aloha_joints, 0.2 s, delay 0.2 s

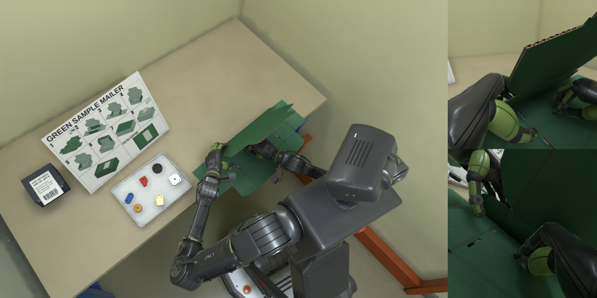R joints -5 19 -39 113 -22 -29 34, 417 -9 14, 53 26 -81, 72 37 59, 0, tips 12 48 122, 22 48 125, 4 52 126, -12 47 122, -27 49 109. L joints 5 47 -38 115 34 -17 51, 417 91 54, 15 -73 -67, -95 8 -31, 70, tips 15 -4 124, 21 -89 125, 4 -89 125, -12 -90 122, -28 -92 108. Torso joints 439. Base. Camera -32 475 1280, 35 -28 -89, -48 -87 8
[0.081, 0.825, -0.663, 2.009, 0.602, -0.293, 0.894, 0.73, 0.015, -0.004, 0.124, 0.021, -0.089, 0.125, 0.004, -0.089, 0.125, -0.012, -0.090, 0.122, -0.028, -0.092, 0.108, -0.084, 0.327, -0.682, 1.975, -0.380, -0.505, 0.594, 0.00, 0.012, 0.048, 0.122, 0.022, 0.048, 0.125, 0.004, 0.052, 0.126, -0.012, 0.047, 0.122, -0.027, 0.049, 0.109, 0.439, 0.000, 0.000, 0.000]

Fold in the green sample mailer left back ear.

[-0.017, 0.791, -0.646, 1.987, 0.469, -0.167, 0.806, 0.71, 0.015, -0.004, 0.124, 0.021, -0.084, 0.125, 0.004, -0.089, 0.125, -0.012, -0.090, 0.122, -0.028, -0.092, 0.108, -0.083, 0.320, -0.684, 1.951, -0.380, -0.502, 0.595, 0.00, 0.015, 0.048, 0.121, 0.021, 0.043, 0.123, 0.004, 0.048, 0.124, -0.012, 0.046, 0.122, -0.027, 0.049, 0.109, 0.439, 0.000, 0.000, 0.000]
